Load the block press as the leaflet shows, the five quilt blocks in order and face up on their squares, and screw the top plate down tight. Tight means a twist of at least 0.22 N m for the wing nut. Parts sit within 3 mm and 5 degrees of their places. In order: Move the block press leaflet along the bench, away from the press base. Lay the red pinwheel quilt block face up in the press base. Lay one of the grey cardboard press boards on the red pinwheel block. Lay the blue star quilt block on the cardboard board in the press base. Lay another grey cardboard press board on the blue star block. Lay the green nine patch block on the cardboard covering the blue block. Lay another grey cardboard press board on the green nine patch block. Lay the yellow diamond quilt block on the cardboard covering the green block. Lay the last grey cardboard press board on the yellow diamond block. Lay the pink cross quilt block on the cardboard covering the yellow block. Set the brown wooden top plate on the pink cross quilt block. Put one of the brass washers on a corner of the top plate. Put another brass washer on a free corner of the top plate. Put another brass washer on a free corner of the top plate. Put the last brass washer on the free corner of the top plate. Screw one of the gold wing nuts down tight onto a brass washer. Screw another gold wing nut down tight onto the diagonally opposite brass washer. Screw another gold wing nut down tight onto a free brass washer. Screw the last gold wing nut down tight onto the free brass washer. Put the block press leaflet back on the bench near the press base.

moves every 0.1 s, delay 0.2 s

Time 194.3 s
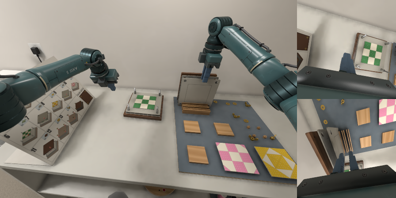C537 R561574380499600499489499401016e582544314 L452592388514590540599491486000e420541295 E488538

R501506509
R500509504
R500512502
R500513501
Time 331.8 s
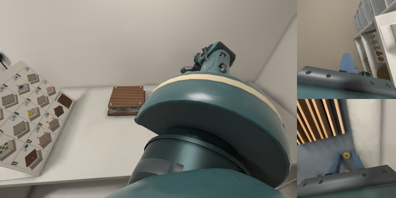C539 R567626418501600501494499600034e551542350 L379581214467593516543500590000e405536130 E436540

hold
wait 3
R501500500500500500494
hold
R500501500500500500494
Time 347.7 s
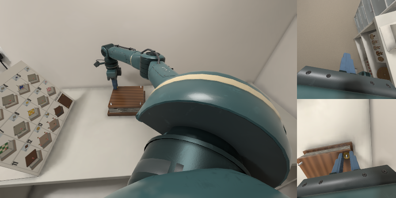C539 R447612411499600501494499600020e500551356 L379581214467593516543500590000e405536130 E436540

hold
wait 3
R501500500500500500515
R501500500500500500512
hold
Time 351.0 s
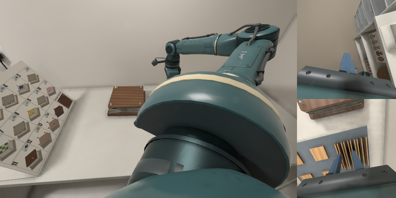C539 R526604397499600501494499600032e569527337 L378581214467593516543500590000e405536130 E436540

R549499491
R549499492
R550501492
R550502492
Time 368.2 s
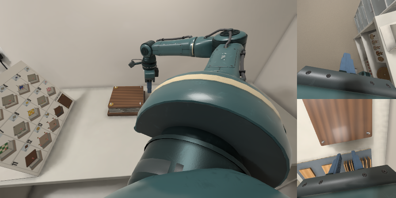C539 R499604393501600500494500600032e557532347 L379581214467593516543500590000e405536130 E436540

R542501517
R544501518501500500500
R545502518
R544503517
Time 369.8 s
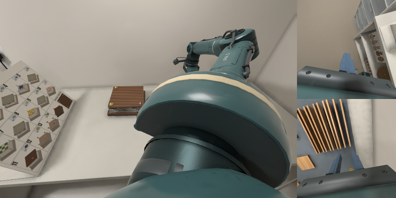C539 R554611416501600501494499600032e561531344 L378580214467593516543500590000e405536130 E436540

B471485499
B459479499
B454476499
B456477499
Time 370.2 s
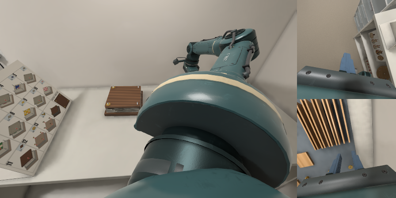C539 R554611415501600501494499600032e562531344 L379581214467593516543500590000e406536130 E436540

B464482499
B477488499
hold
hold
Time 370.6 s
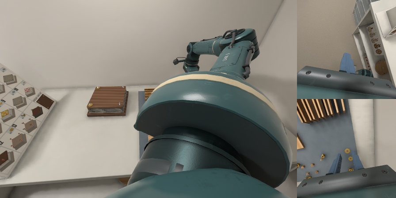C539 R554611415501600501494499600032e561531343 L378580214466593516543500590000e405536130 E436540

hold
R500500500
hold
hold
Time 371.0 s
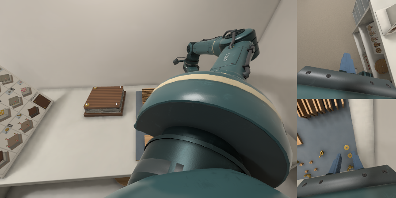C539 R554611416501600501494499600032e562531344 L379581214467593516543500590000e406536130 E436540

hold
hold
R500503500
R500507500
R500512501
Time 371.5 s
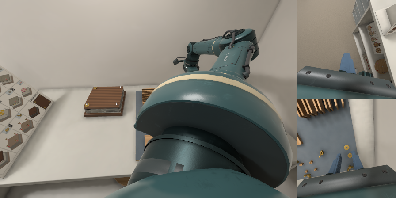C539 R554611416501600501494499600032e561531344 L378580214467593516543500590000e405536130 E436540

R500517501
R500519501
R500520501
R500517500
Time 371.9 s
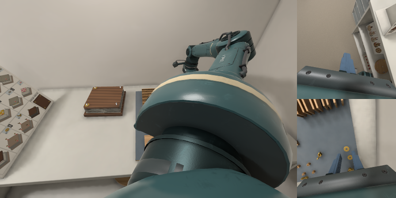C539 R554616416501600501494499600032e559533345 L379580214467593516543500590000e405536130 E436540

R500514500
R500509500
R500505500
hold
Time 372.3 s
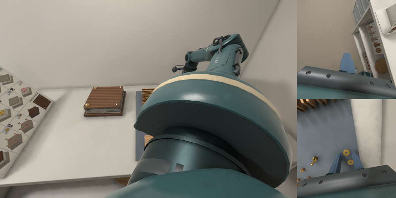C539 R554623416501600501494499600032e556536347 L379580214467593516543500590000e405536130 E436540

hold
hold
R500501500
hold
R501502500
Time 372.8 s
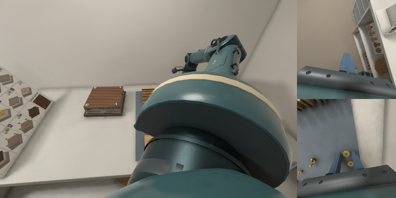C539 R554625416501600501494499600032e556536347 L379580214467593516543500590000e405536130 E436540

R501502500
R500502500
hold
R500501500
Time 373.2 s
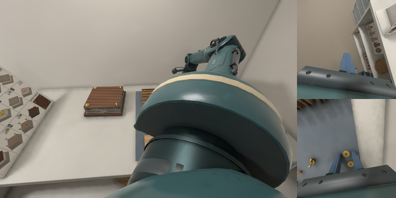C539 R554626416501600501494499600032e556537348 L379580214467593516543500590000e405536130 E436540

hold
R500501500
R500501499
R500501499
R500502500
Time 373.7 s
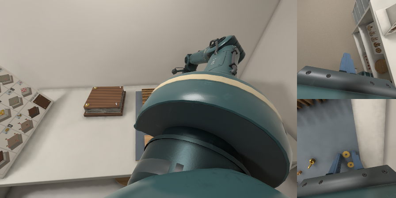C539 R554626416501600501494499600032e555537348 L379580214467593516543500590000e405536130 E436540

hold
R500500500
hold
hold
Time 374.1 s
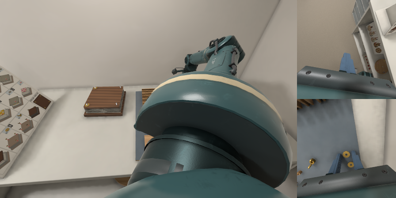C539 R554626416501600501494499600032e555537348 L379581214467593516543500590000e405536130 E436540

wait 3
R499500500
R499501500500500500493
hold
hold
R500501500500500500493
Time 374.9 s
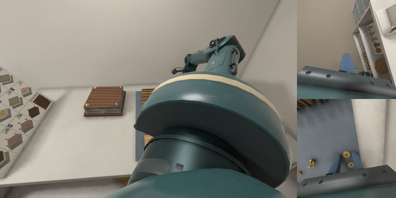C539 R554626416501600501494499600031e555537348 L379580214467593516543500590000e405536130 E436540

hold
R500501500500500500493
hold
hold
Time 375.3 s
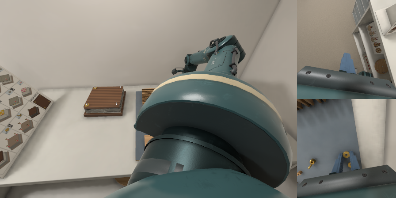C539 R554626416501600501494499600020e555537348 L379581214467593516543500590000e405536130 E436540

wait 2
R500498500
R499495500
R498489500
R496483500
R491478500
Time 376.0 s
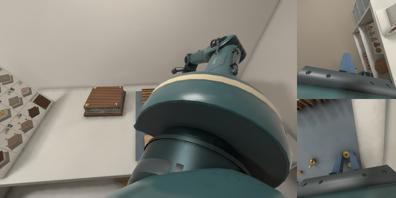C539 R553625416501600501493499600020e556536347 L379580214467593516543500590000e405536130 E436540

R486476499
R477477499
R468479499
R458483498
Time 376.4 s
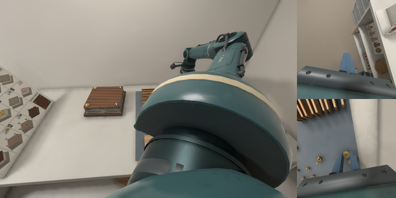C539 R550617416501600501494499600020e559533345 L378580214466593516543500590000e405536130 E436540

R453487496500499501500
R450490496
R450491496
R451492497
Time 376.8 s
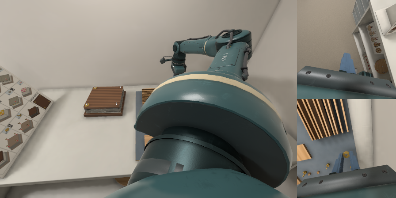C539 R533609415500600501493499600020e558532346 L379580214466593516543500590000e405536130 E436540

R451494498
R452497498
R454499498
R453500498
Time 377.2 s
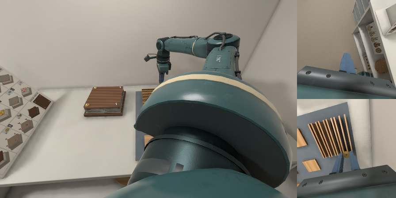C539 R512605413500600501493499600020e552536350 L379580214466593516543500590000e405536130 E436540

R451501499
R450502499
R450502498
R453503497
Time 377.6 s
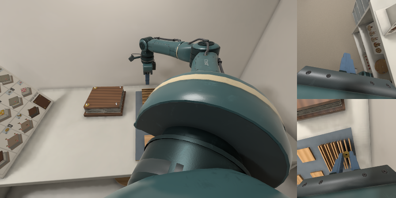C539 R491605413500600501493499600020e540543354 L379580214466593516543500590000e405536130 E436540

R456504498e464508505
R463506498
R470505499
R478504499
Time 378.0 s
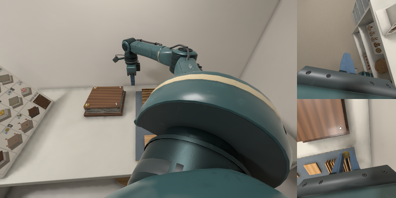C539 R471606412500600501493499600020e525548357 L379580214466593516543500590000e405536130 E436540

R483502500
R490501500
R494501500
hold
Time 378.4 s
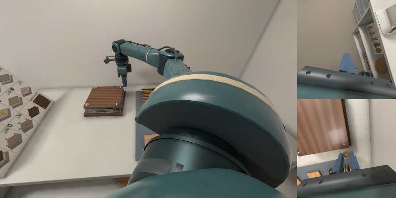C539 R460608411500600501493499600020e515550357 L378580214466593516543500590000e405535130 E436540

hold
hold
R498500500
R495500500
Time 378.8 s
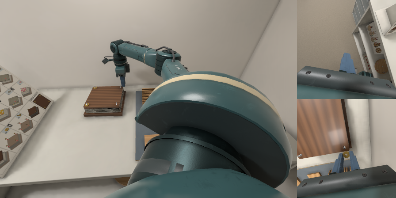C539 R459608411500600501493499600020e513550357 L379580214467593516543500590000e405535130 E436540

R491500499
R489500499
R490501499
R493501500
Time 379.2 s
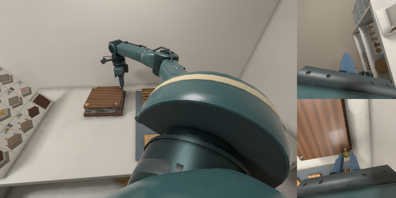C539 R456608411500600501493499600020e511550357 L379580214467593516543500590000e405535130 E436540

R496501500
R498501500
hold
hold
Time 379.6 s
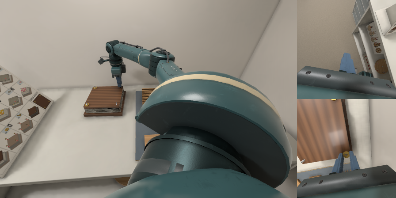C539 R453608411500600501493499600020e508550357 L379580214467593516543500590000e405535130 E436540

R500500500
hold
hold
R501500499
R502500499
R502500499
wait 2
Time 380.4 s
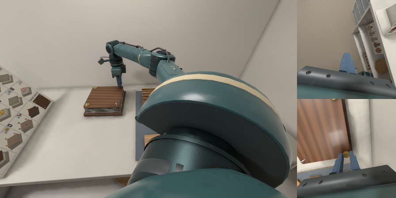C539 R454609411500600501493499600020e508551357 L379580214467593516543500590000e405535130 E436540

hold
hold
hold
R500501500
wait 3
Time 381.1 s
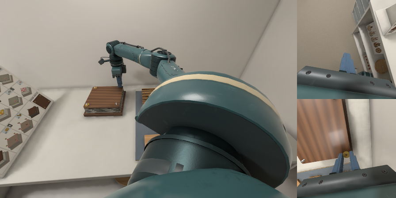C539 R454609411500600501493499600020e509551357 L379580214467593516543500590000e405535130 E436540

R500501500
R500502500
R500502500
R500502500
R500503500
R500503500
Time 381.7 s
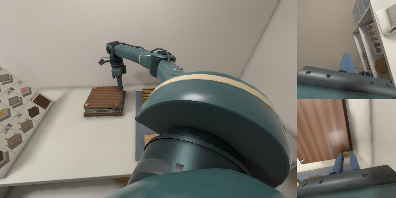C539 R454609411500600501493499600020e509551357 L379580214467593516543500590000e405535130 E436540

R500502500
R500502500
R500502500
R500502500
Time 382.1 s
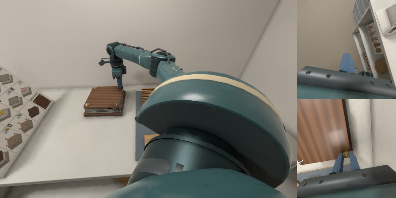C539 R454610411500600501493499600020e509551357 L379580214467593516543500590000e405535130 E436540

R500502500
R500503500
R500503500
R500502500
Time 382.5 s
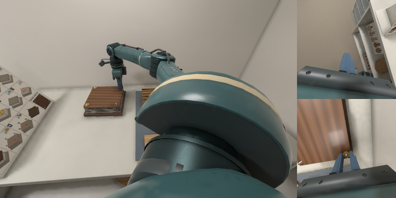C539 R454611411500600501493499600020e508552357 L379580214467593516543500590000e405535130 E436540

R500503500
hold
hold
R500500500
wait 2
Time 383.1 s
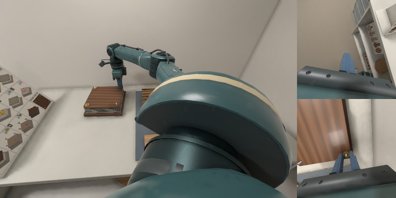C539 R454612411500600501493499600020e508552357 L378580214466593516543500590000e405536130 E436540

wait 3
R500501500500500500515
R500501500500500500512
hold
hold
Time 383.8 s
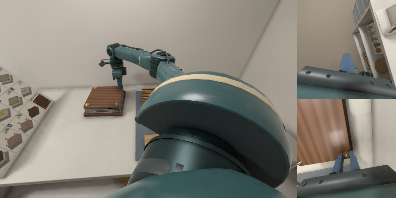C539 R454612411500600501493499600020e508552357 L378580214467593516543500590000e405535130 E436540

hold
hold
R500497499
R500494499
R502489500
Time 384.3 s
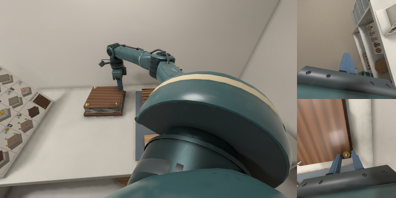C539 R454612411500600501493499600032e508552357 L378580214467593516543500590000e405535130 E436540

R505486501
R512485501
R519486502
R530489503
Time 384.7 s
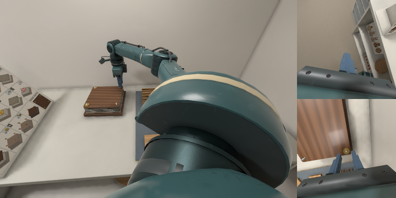C539 R455607410500600501493499600032e510550357 L379580214467593516543500590000e405536130 E436540

R539492504
R546496504
R549500503
R550502502
